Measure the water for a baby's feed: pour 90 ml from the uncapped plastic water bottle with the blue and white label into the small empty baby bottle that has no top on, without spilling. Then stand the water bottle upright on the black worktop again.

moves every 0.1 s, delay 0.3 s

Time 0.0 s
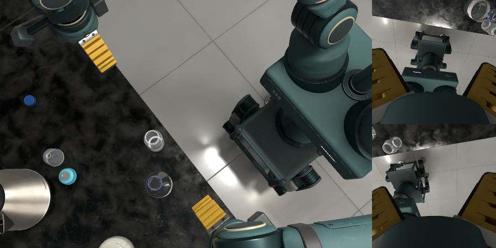C579 R453648321500600500438500579087e530601357 L516642234500600500438500579087e599600250

hold
R500507501498499498500 L499504500500502502500
R500519502496497495500 L499511500500504506500
R499532504493495492500 L498518500500507510500
R499540506491493489500 L497523500500509513500
R499544507490493488500 L497526500501510515500
R499546507489493488500 L497529501501510516500
R500541506490493489500 L497529500500510516500
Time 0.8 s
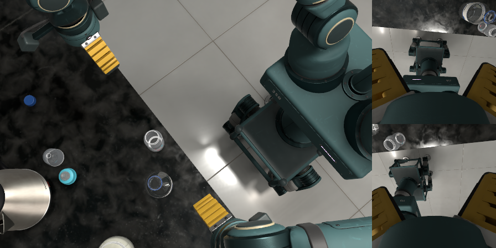C579 R453659323511599492434513574087e526604358 L515648234488599500446493584087e605599248

R500533505492494491500 L497529501500511516500
R500521503495496494500 L497530500500511516500
L497530500500510516500
R500501500 L497530500501511516500
L497530501501511516500
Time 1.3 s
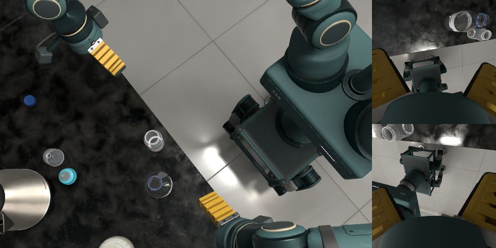C579 R453678325530593479431536563087e517611359 L514664234462592505466481592087e613597245

L496531501501511516500
L496531501500511516500
L496530501500511516500
L496528501501511516500
L496529501501511516500
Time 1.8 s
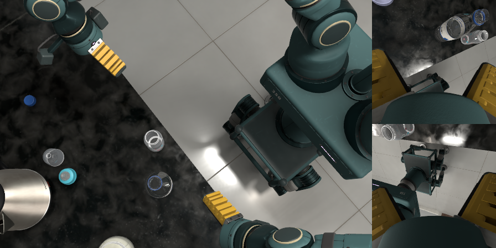C579 R453678325530593479431536562087e517611359 L512681235438576517494474596087e616602235

L496527501501510516500
L496526502501511516500
L495524502501511517500
L495522502501511517500
L495522502501511516500
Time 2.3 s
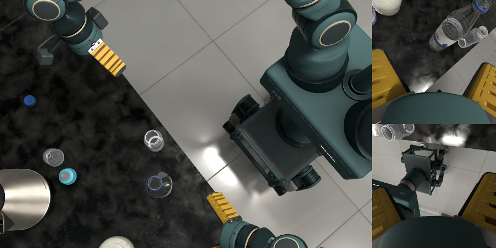C579 R453678325530593479431536562087e517611359 L510694236425559529517475595087e619623211

L495520503500510516500
L495519504500510516500
L495517503501511516500
L495515503501511516500
L495513504501510516500
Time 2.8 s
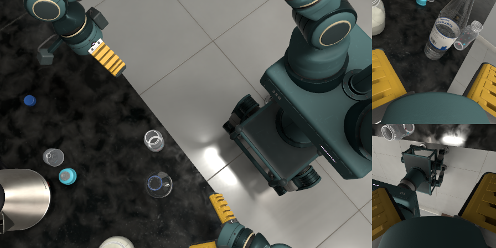C579 R453678325530593479431536562087e517611359 L507704237418536544541483590087e624659192

L495511505500510515500
L495508504500509513500
L496506503500507511500
L498504502501505507500
hold
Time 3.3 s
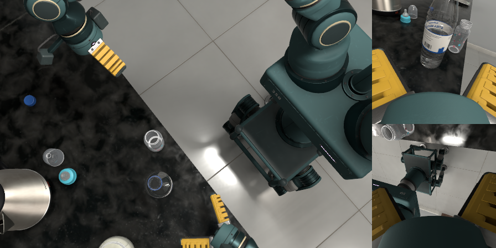C579 R453678325530593479431536562087e517611359 L504711239421514559560497580087e625694191

hold
L498499502
L488500509
L478500518
L469500526
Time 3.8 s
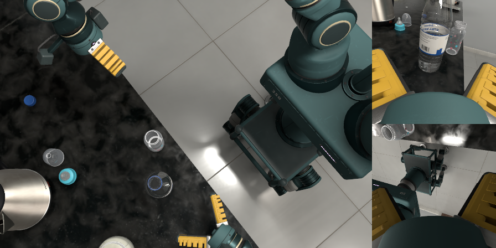C579 R453678325530593479431536562087e517611359 L504712240423509563563500578087e624701193

L466499530
L467500529
L470500526
L475500520
L482500515
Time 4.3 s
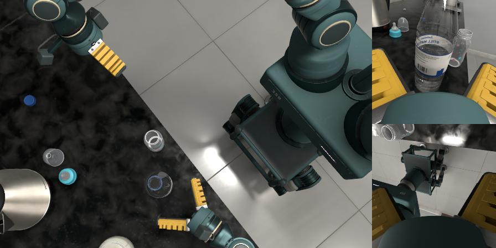C579 R453678325530593479431536562087e517611359 L489711252423509563563500577087e607701196

L491500508
L497500503
hold
L500500500500500500460
L500500500500500500460
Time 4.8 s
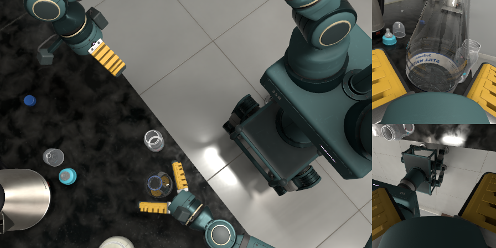C579 R453678325530593479431536562087e517611359 L481711258423509563563500578087e598700200

L500500500500500500460
L500500500500500500462
hold
hold
hold
hold
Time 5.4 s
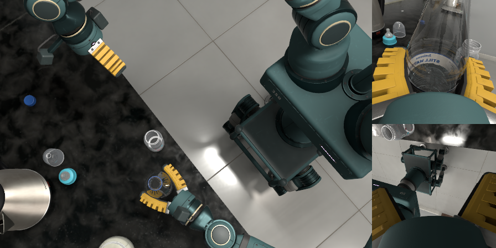C579 R453678325530593479431536562087e517611359 L481711259423509563563500577058e598701200

hold
hold
L504488501499501501500
L507478502497502502500
L506478503492502505500
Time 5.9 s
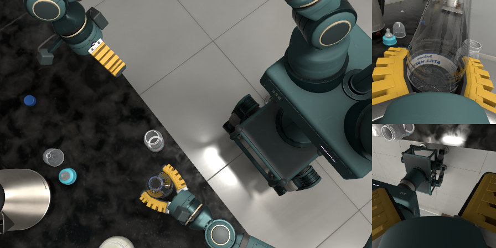C579 R453678325530593479431536562087e517611359 L481711259423509563563500577057e598701200

L503486504487502507500
L499492503485502509500
L496495502484503510500
L494497502483502510500
L492497503483502510500
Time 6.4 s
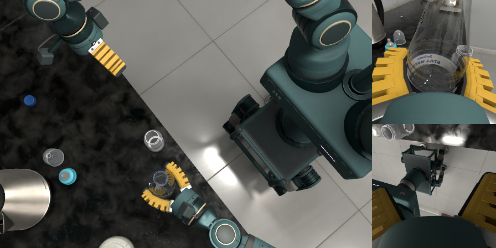C579 R453678325530593479431536562087e517611359 L483704260424511564565515575057e598692198

L490499503483502510500
L487500503483502509500
L485501503483501509500
L484502503483501509500
L483504503483501509500
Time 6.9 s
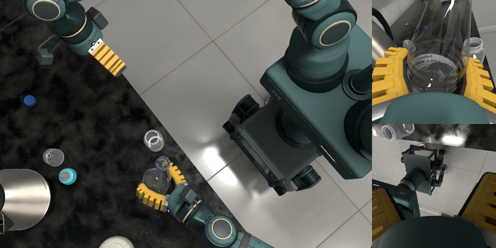C579 R453678325530593479431536562087e517611359 L478703261424517563562547562057e593688200

L482505503483502509500
L481507504482501509500
L482508504483501509500
L484507505484500509500
L487508505484500508500
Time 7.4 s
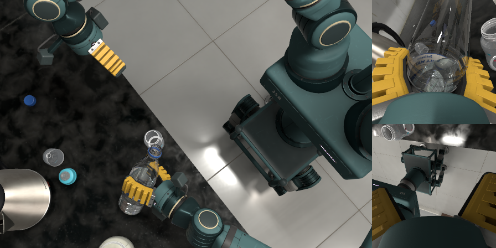C579 R453678325530593479431536562087e517611359 L468706263422524558553575539057e585684204

L490507505486500507500
L493506504490500506500
L497503502494500504500
hold
L500499500
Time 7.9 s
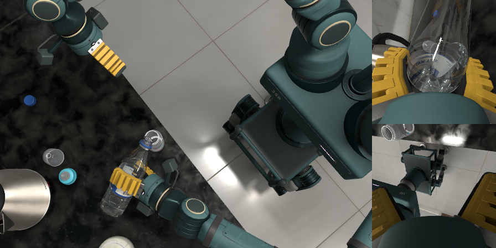C579 R453678325530593479431536562087e517611359 L462709265419527553543588519057e578681208

hold
L500500500499500500500
L500500499497500502500
L499500499494500504500
L499502499492500505500
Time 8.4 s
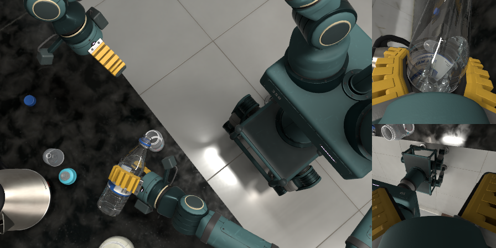C579 R453678325530593479431536562087e517611359 L461710265419527552541590516057e578680209

L498504499491500505500
L499503499491500505500
L499501498492500505500
L500498499493500505500
L500496500493500504500
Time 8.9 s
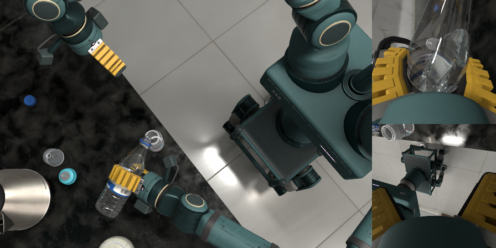C579 R453678325530593479431536562087e517611359 L461711265417527549534594506057e577677209

L500494500494500504500
L500494500495500503500
L500497500496500502500
L500496500497500502500
L500497500497500502500
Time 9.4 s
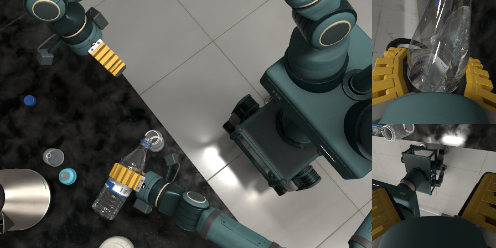C579 R453678325530593479431536562087e517611359 L461710265415526546527596495057e576671211

hold
L500498500
L500499500499500500500
L500498500
L500499500499500501500
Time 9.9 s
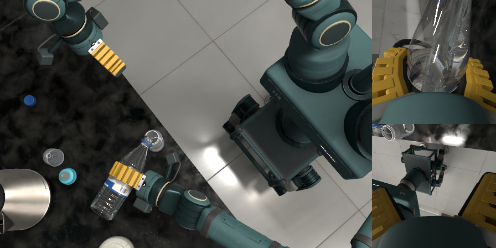C579 R453678325530593479431536562087e517611359 L461709265414526544524596490057e576667211

hold
hold
hold
hold
L500499500
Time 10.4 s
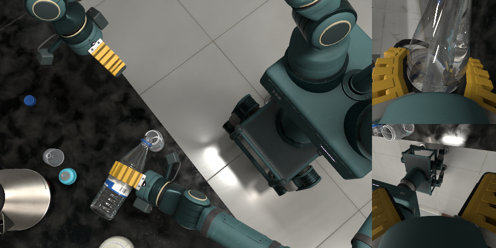C579 R453678325530593479431536562087e517611359 L461709265414526544523597489057e575667212

hold
L500498500
L501498500499500500500
hold
hold
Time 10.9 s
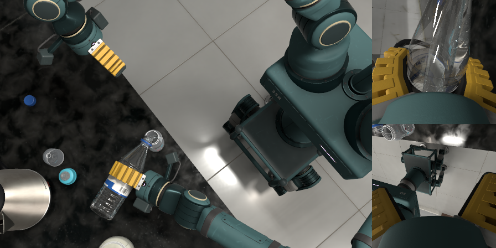C579 R453678325530593479431536562087e517611359 L461708265414526544524597489057e575667212

hold
hold
L500499500499500501500
hold
hold
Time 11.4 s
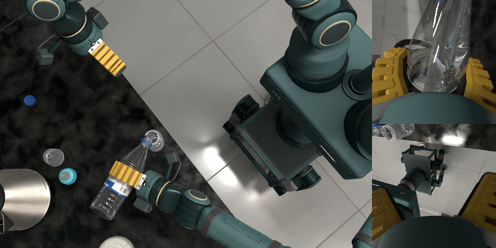C579 R453678325530593479431536562087e517611359 L461708265414526544524596488057e575666212

hold
hold
L500499500
hold
hold
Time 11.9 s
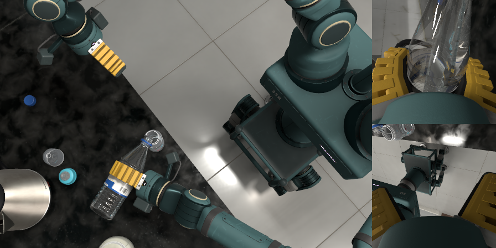C579 R453678325530593479431536562087e517611359 L461708265414526544523597488057e575665212

hold
L500499500499500501500
hold
L500498500
L501499500499500500500
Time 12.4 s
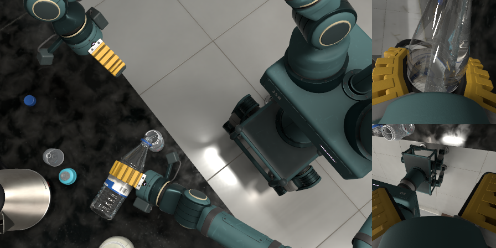C579 R453678325530593479431536562087e517611359 L461708265414526544523597487057e575665212

L501499500
hold
hold
hold
L500499500
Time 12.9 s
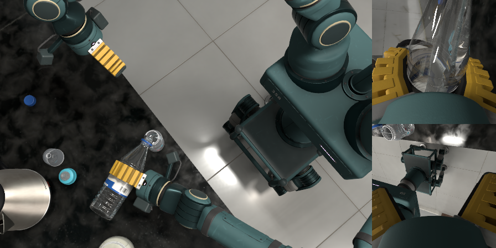C579 R453678325530593479431536562087e517611359 L461707265414526543522597486057e575664212

L500499500499500501500
hold
L500499500
hold
hold
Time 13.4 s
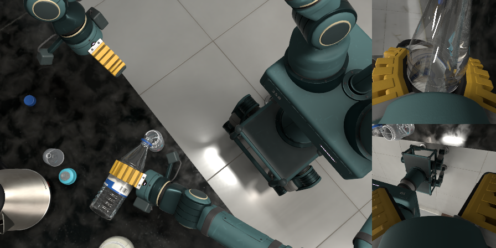C579 R453678325530593479431536562087e517611359 L461707265414526543521597486057e575664212

hold
hold
hold
hold
hold
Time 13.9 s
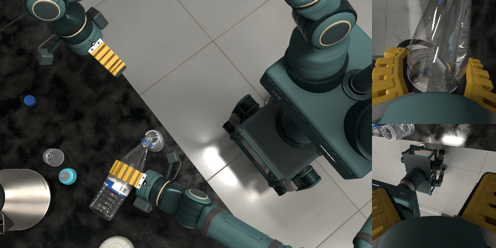C579 R453678325530593479431536562087e517611359 L461707265414526543521597486057e575664212

hold
hold
hold
hold
hold
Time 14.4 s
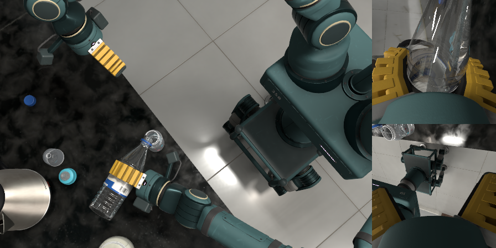C579 R453678325530593479431536562087e517611359 L461707265414526543521597486057e575664212

hold
hold
hold
L500500500
L500503500502500498500
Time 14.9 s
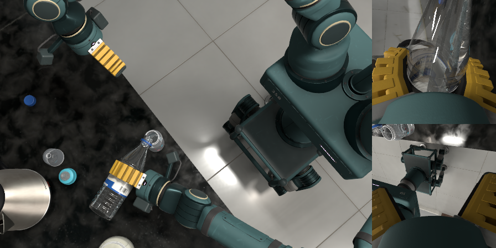C579 R453678325530593479431536562087e517611359 L461707265414526543521597486057e575664212

L500506500505500496500
L500508499508500495500
L500508499510500495500
L501507500510500494500
L501504501510500494500
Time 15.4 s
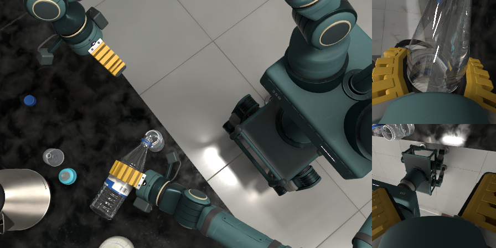C579 R453678325530593479431536562087e517611359 L461709265415527545525596490057e576669211

L501499501509500494500
L501497501507500495500
L500496500
L500498500501500500500
hold
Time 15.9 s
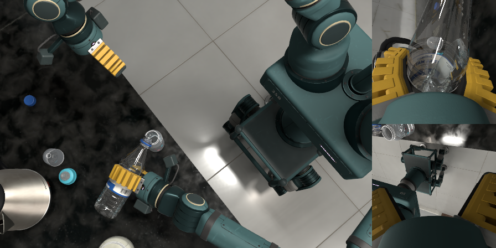C579 R453678325530593479431536562087e517611359 L461711265418527549536593508057e577678209

L500500500500500500500
hold
hold
hold
hold
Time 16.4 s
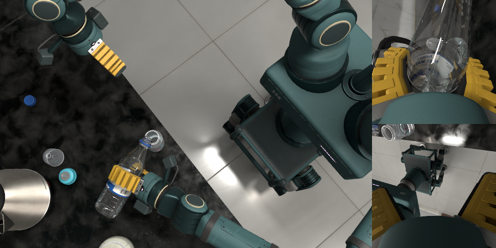C579 R453678325530593479431536562087e517611359 L461710265418527550536593509057e577679209

hold
L502497499504500498500
L505494497508500496500
L508492495510500494500
L511490495512500493500
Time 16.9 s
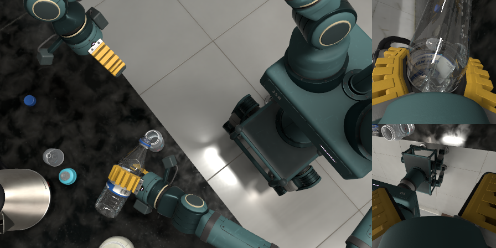C579 R453678325530593479431536562087e517611359 L461710265418527550536593510057e578679209

L513489495515499492500
L516489495516499492500
L517490496516499491500
L517491497516500491500
L517493497517499491500
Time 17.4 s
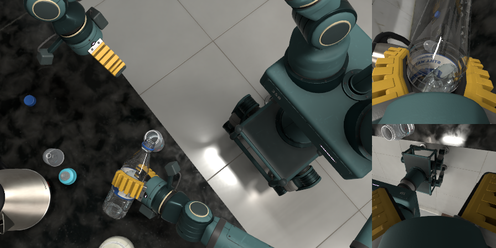C579 R453678325530593479431536562087e517611359 L467705262421525556548581533057e584682204

L517495497517499491500
L516497497516499492500
L515498498517499491500
L513499499517499491500
L511501499516498491500
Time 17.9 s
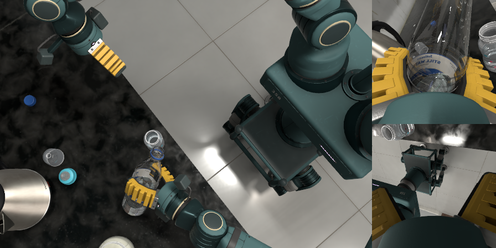C579 R453678325530593479431536562087e517611359 L476702261423520561559559555057e592685200

L509502499516498491500
L507503498516498491500
L505503498516499491500
L503504499515499491500
L501505499514498491500
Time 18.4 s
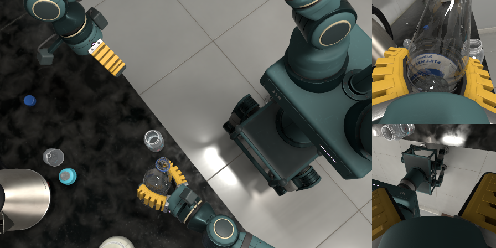C579 R453678325530593479431536562087e517611359 L481703260424514563564529571057e597691198

L500507498512498493500
L497511498509498495500
L495515497505498497500
L495516499502498498500
L497514499
